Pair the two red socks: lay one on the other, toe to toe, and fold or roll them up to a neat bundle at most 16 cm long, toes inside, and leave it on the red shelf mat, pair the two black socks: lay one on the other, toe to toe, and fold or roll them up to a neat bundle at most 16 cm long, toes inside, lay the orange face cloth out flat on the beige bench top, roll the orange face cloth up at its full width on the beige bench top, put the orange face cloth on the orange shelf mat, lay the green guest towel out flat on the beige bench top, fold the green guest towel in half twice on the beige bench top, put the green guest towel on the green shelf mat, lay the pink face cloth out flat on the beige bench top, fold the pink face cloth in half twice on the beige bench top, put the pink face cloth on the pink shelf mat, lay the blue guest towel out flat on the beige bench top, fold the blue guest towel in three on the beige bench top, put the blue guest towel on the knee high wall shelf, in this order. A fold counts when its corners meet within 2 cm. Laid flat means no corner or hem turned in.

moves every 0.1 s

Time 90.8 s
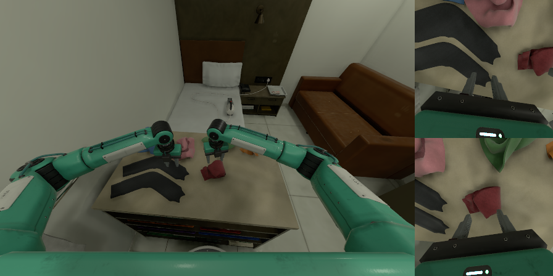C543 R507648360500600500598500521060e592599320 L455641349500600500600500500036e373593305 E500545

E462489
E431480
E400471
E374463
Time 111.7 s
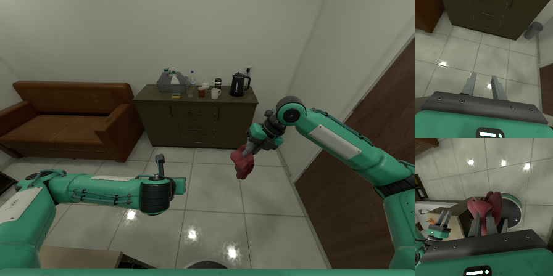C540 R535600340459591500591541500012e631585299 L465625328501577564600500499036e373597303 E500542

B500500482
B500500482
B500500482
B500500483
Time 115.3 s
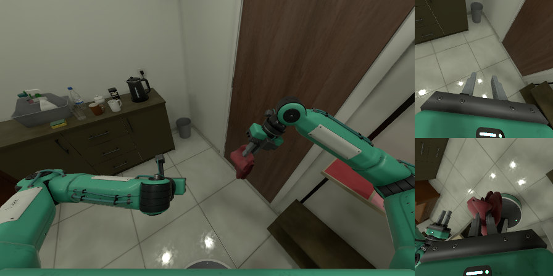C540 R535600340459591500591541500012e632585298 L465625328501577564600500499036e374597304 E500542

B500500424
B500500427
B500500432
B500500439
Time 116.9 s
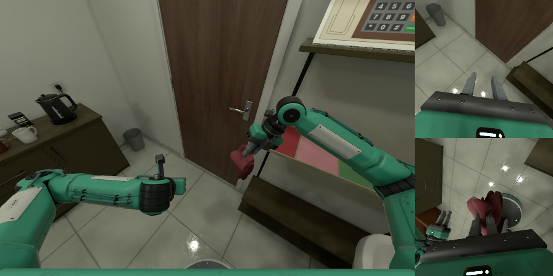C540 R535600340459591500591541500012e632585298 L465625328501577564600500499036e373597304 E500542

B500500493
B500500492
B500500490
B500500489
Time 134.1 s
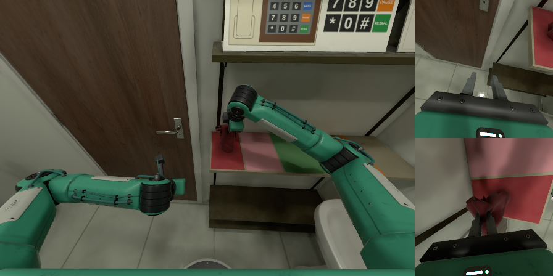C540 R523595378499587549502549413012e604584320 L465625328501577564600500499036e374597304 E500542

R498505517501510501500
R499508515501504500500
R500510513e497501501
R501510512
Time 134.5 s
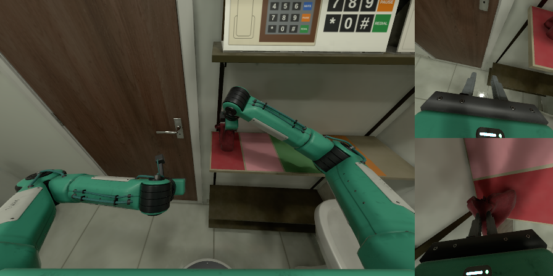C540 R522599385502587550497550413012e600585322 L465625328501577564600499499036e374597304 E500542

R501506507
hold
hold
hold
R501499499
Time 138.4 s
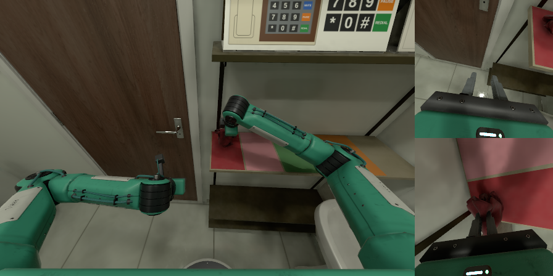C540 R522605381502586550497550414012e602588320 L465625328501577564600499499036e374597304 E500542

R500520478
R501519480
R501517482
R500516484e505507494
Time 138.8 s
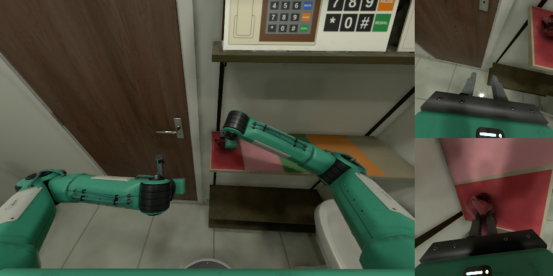C540 R522614372502586550497550414012e605594316 L465625328501577564600499499036e374597304 E500542

R499515486
R500514487
R500514488
R500512489
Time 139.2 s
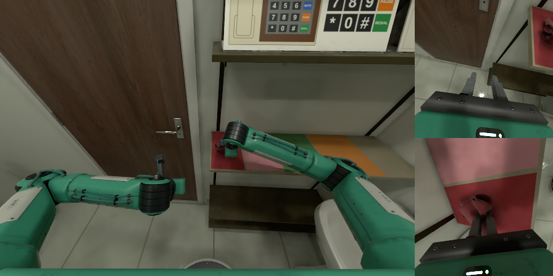C540 R522621367502586550497550414012e606597313 L465625328501577564600499499036e374597304 E500542

R499507492
hold
hold
hold
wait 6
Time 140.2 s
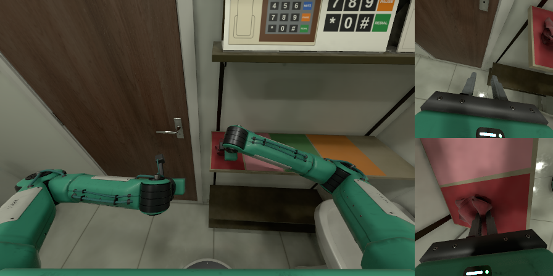C540 R521623365502586551497551414012e607599313 L465625328501577564600499499036e374597304 E500542

R500500498499500500514
R500500498499500500511
R500500497497500500500
R500500495495500501508
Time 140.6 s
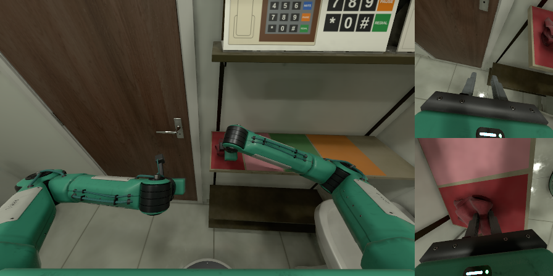C540 R521623364502587549497549413023e606599313 L465625328501577564600499499036e374597304 E500542

R500500494491500501500
R500500494488500500516
R500500495488500500500
R500500495490500500509
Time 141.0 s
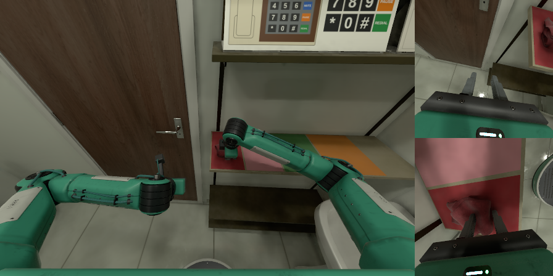C540 R521623362502594533497533406048e604599314 L465625328501577564600499499036e374597304 E500542

R500499494492500500500
R500499493494500500508e499497502
R500500493494500501500
R501498494495500501500
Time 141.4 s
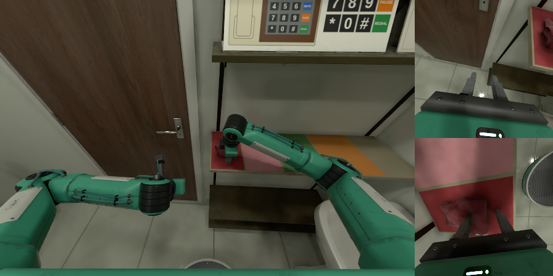C540 R521623360501597525496525403056e604598315 L465625328501577564600499499036e374597304 E500542

R500488495
R500476495
R500471495
R500470495500499500500e501478510
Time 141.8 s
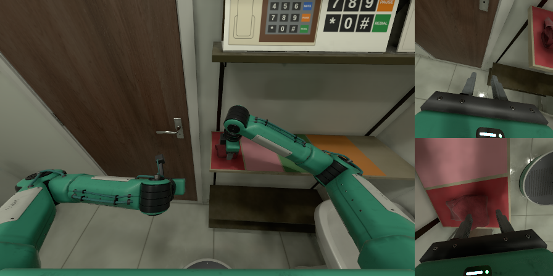C540 R521614358500597523497523403056e603595317 L465625328501577564600499499036e374597304 E500542

R500470500501494500500e505469511
R500470506502489500500e505470509
R499470508502487500500e506468507
R499472508502487500500e505469505
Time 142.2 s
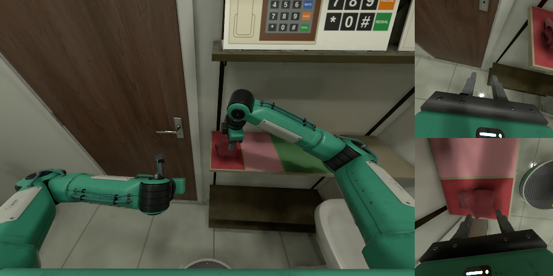C540 R521601360497597525512525404056e605581320 L465625328501577564600499499036e374597304 E500542

R500482505501492500500e503482503
hold
R500499499
hold
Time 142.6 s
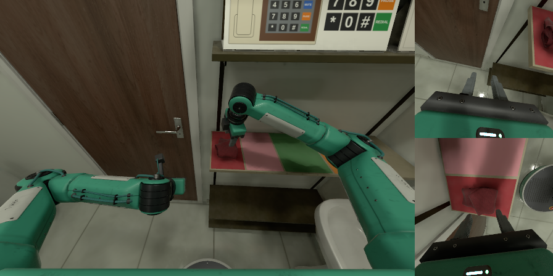C540 R521598361496597525516526405056e606577321 L465624328501577564600499499036e374597304 E500542

hold
hold
R500500498
hold
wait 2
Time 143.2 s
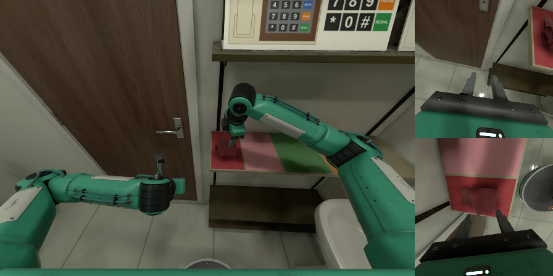C540 R521598361496597525516526405056e606577321 L465624328501577564600499499036e374597304 E500542

R500508506496497499495
R499517514493494498491
R499521517491494498500
R499520517491494498495
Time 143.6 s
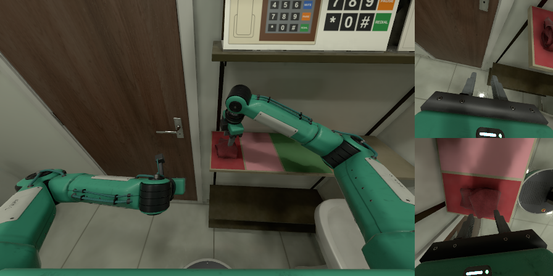C540 R520604366497599516523517404047e603578322 L465624328501577564600500499036e374597304 E500542

R500519515492494498500
R500519512492494498500e491496505
R500518509e495490504
R501516507499499500500e498495502
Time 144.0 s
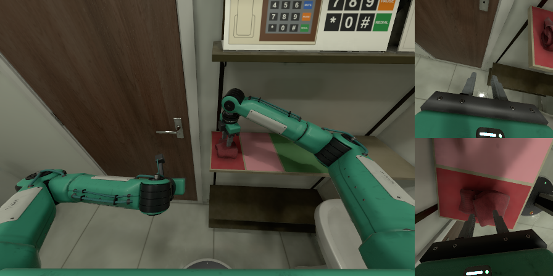C540 R520613372499600505531505405042e600578324 L465625328501577564600499499036e374597304 E500542

R501517504
R501517503
R500516503
R500515502
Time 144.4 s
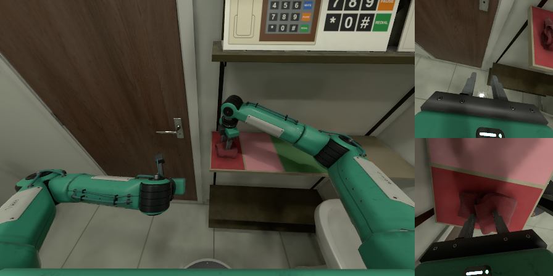C540 R520620374498600505531505405042e599580324 L465625328501577564600499499036e374597304 E500542

R500509500
hold
hold
hold
hold
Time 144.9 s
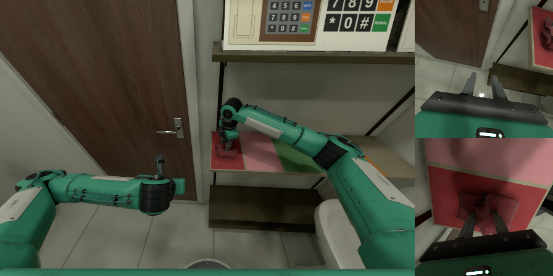C540 R520623375498600505531505405042e599581324 L465625328501577564600499499036e374597304 E500542

R501502499501500500493
R501502497501500500486
R501502497
R501501497500500500490
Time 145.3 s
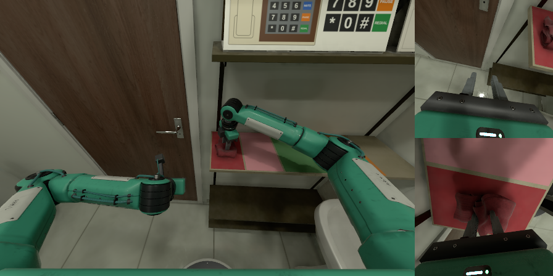C540 R520623374499600505531505405020e600581324 L465625328501577564600499499036e374597304 E500542

R501501497500500500490
R501501497501500500493
R502501496
R502501496500500500495
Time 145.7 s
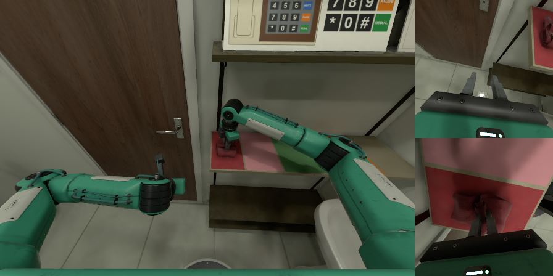C540 R521623373499600505531505405008e600581323 L465625328501577564600499499036e374597304 E500542

R501501497
R501501497
R501501496
R501501496
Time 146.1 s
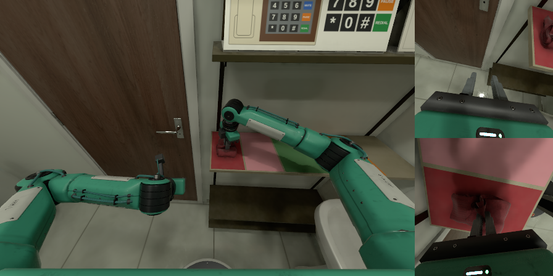C540 R521623372499600505531505405008e601582323 L465625328501577564600499499036e374597304 E500542

R501501496
hold
hold
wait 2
R501494499
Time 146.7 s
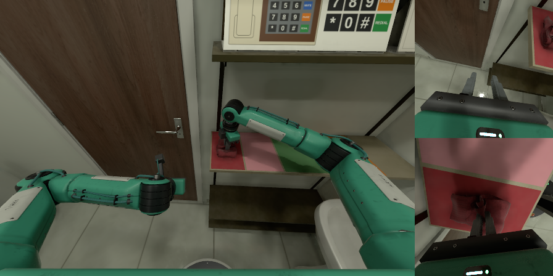C540 R521623372499600505531505405008e601582322 L465625328501577564600499499036e374597304 E500542

R501488500
R500485502
R499486504
R499488506499503500500
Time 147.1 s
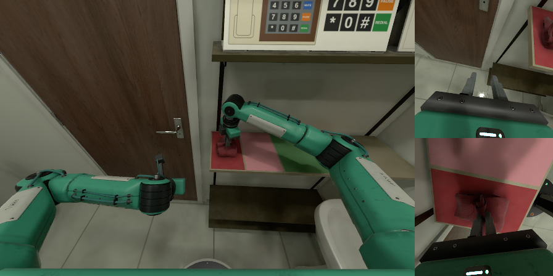C540 R521618373499600505531505405008e600579323 L465625328501577564600500499036e374597304 E500542

R499491509498506499500
R499494511497507499500
R499498511497507499500
R499501510497506499500
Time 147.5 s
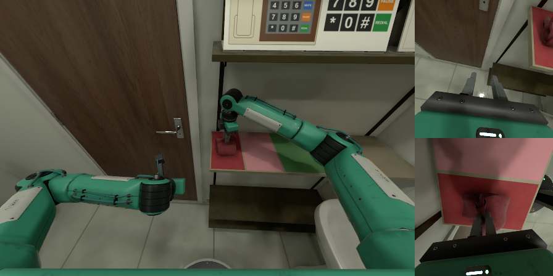C540 R521615378500600501522500402008e596578326 L465625328501577564600499499036e374597304 E500542

R500503509498504500500
R500505507498504500500
R501507507498504499500e492499503
R500507507498504499500e492498503
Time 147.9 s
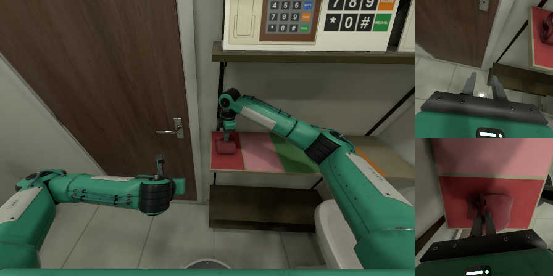C540 R520618382501600497515496401008e593578327 L465625328501577564600499499036e374597304 E500542

R500506507499503500500
R500503503499502500500
hold
R501499499
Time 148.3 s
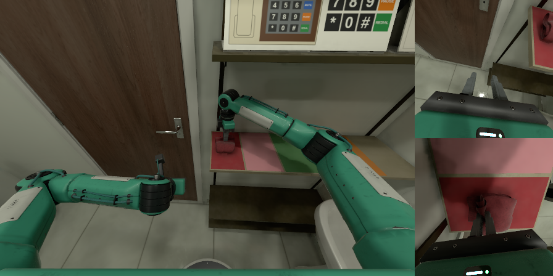C540 R520620384501600495512494401008e591577328 L465625328501577564600499499036e374597304 E500542

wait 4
R500499500
hold
hold
hold
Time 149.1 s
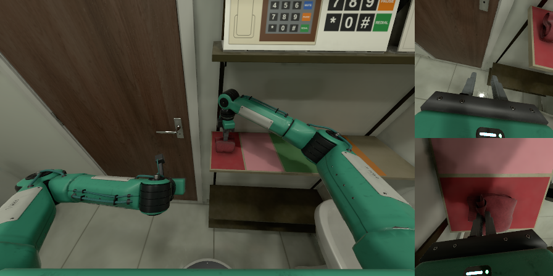C540 R520620384501600495512495401008e591577328 L465625328501577564600499499036e374597304 E500542

R501498499500500500505
R501498500500500500518
R500497501
R500496502
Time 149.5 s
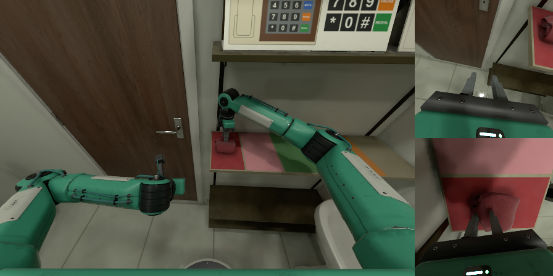C540 R520619385501600495512494401026e590577328 L465625328501577564600499499036e374597304 E500542

R501494502
R501493503
R500492504
R500491504
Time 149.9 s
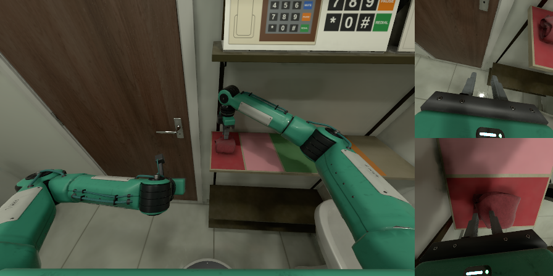C540 R520616387501600495512494401026e589576329 L465625328501577564600499499036e374597304 E500542

R500489501
R500486498501499500512
R501482493506496501500
R501479487510493502518
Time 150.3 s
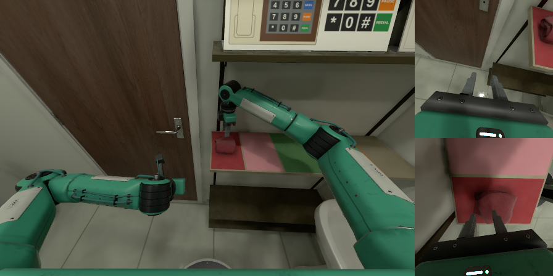C540 R521610385500600500516500401048e591573328 L465625328501577564600499499036e374597304 E500542

R502477481512491503500
R502478477512491503500
R502482472509490502500
R502485469506489502500e520497491
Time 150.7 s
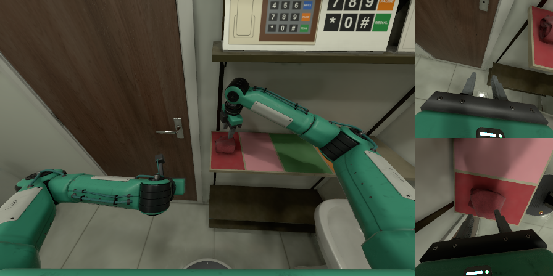C540 R521602377496599515528515405050e601572325 L465625328501577564600499499036e374597304 E500542

R502488467504488502500e519497491
R502491468503489502500e517499491
R502495479502493501500
R501498492
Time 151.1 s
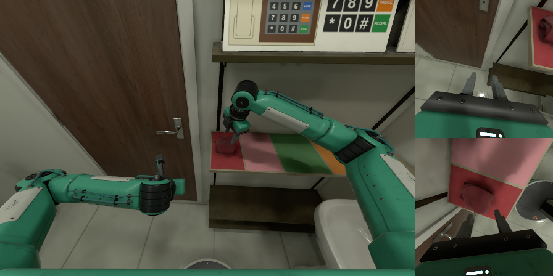C540 R522599365491598520541522412050e609572321 L465625328501577564600499499036e374597304 E500542

hold
hold
hold
hold
R500498498
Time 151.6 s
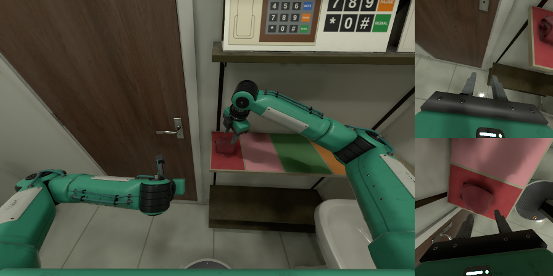C540 R522599365491598519542521412050e609572321 L465625328501577564600499499036e374597304 E500542

hold
hold
hold
R506499489499493498500
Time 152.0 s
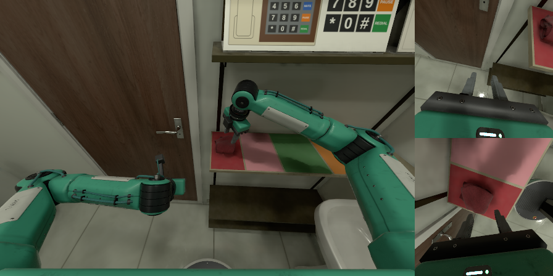C540 R522599364491598519543521412050e609572321 L465625328501577564600499499036e374597304 E500542

R512499479499486496500
R515498475499483495500
R516499476499483495500
R515499477498483495500
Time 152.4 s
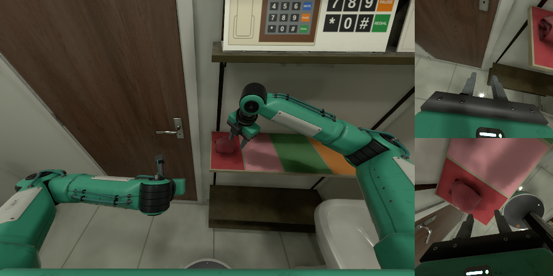C540 R528598355494599516565516425050e614571317 L465625328501577564600499499036e374597304 E500542

R514499477498483495500e514489492
R514500478499483495500e516482491
R515501479499483495500e516487490
R515502482499484495500
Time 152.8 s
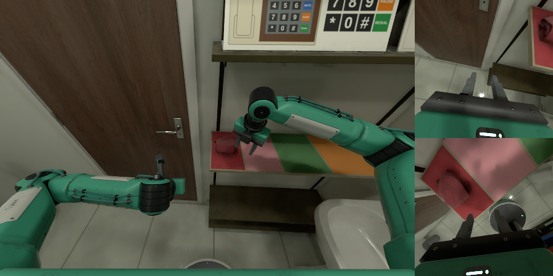C540 R534599346498599513582509444050e621565313 L465625328501577564600499499036e374597304 E500542

R515504485500486496500
R514506488501486496500
R514506490502486496500
R514506490502486496500
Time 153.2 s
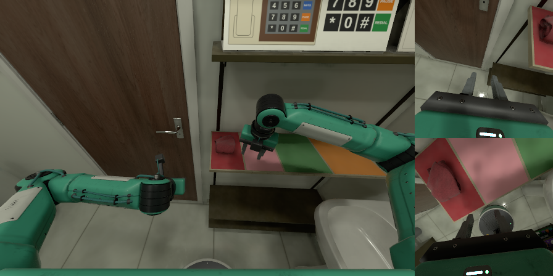C540 R540601342501599515592505461050e627566309 L465625328501577564600499499036e374597304 E500542

R515506490501486496500
R515506490501486496500
R513506491501487497500
R508504494501492498500
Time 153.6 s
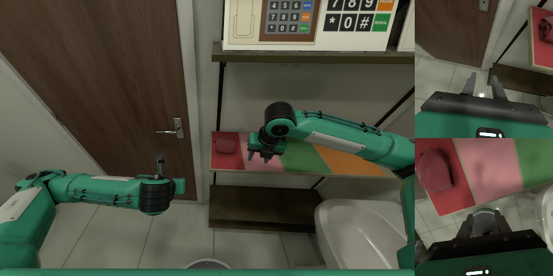C540 R546604338503599517598500482050e632566303 L465625328501577564600500499036e374597304 E500542

hold
hold
R499499499
hold
hold
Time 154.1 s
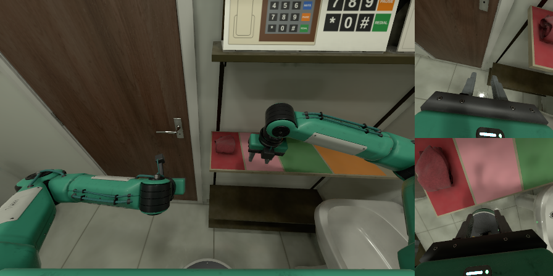C540 R547604337503598517599500483050e633566302 L465625328501577564600500499036e374597304 E500542

B500500502
B499501506
B498501513
B497501520
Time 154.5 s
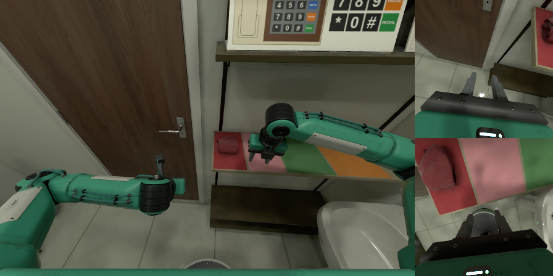C540 R547604337503598517599500483050e633566301 L465625328501577564600500499036e374597305 E500542

B496502527
B495503533
B494503539
B493503545
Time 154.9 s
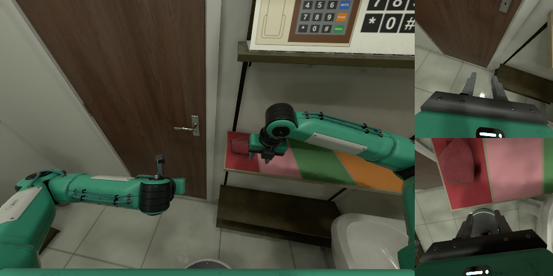C540 R547604337503598517599500483050e633566302 L465625328501577564600500499036e374597304 E500542

B492503551
B491503557
B490504562
B489504567
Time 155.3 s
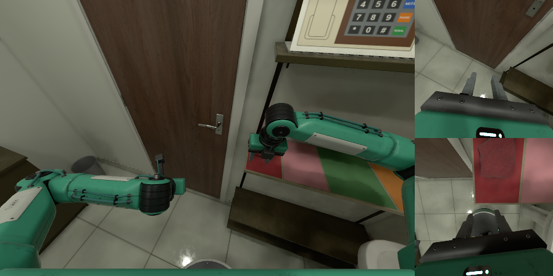C540 R547604337503598517599500483050e632566302 L465625328501577564600500499036e373597304 E500542

B489504571
B488505574
B488505577
B487505580
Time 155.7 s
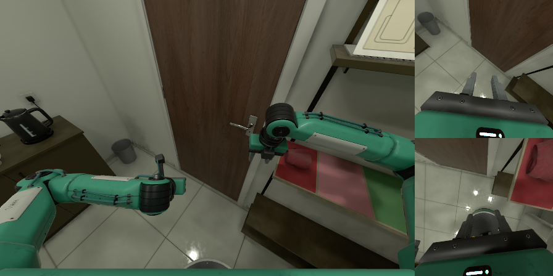C540 R547604337503598517599500483050e636566299 L465625328501577564600499499036e377597309 E500542

B487505583
B486505584
B486505585
B487505585
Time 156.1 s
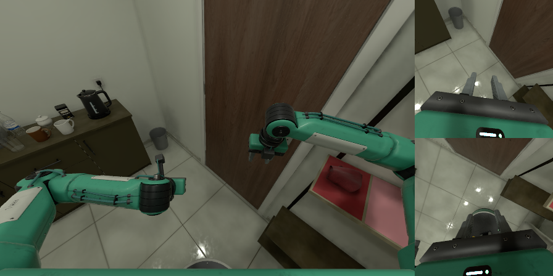C540 R547604337503598517599500483050e636566299 L465625328501577564600499499036e377597309 E500542

B487505585
B487505584
B487505583
B487505581
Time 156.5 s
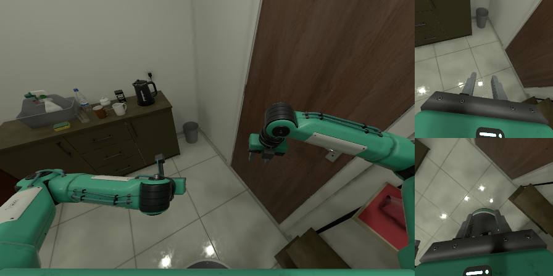C540 R547604337503598517599500483050e636566299 L465625328501577564600499499036e377597309 E500542

B487505578
B488505575
B489504572
B489504568
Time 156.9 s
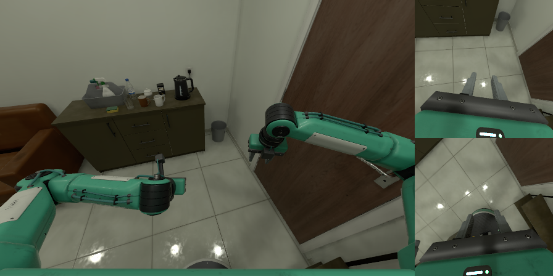C540 R547604337503598517599500483050e635566299 L465625328501577564600499499036e376597308 E500542

B490504564
B491504559
B491504553
B492503547
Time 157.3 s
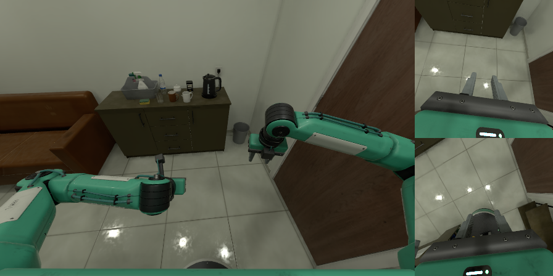C540 R547604337503598517599500483050e635566300 L465625328501577564600499499036e376597307 E500542

B494502542
B495502536
B495502529
B496502522
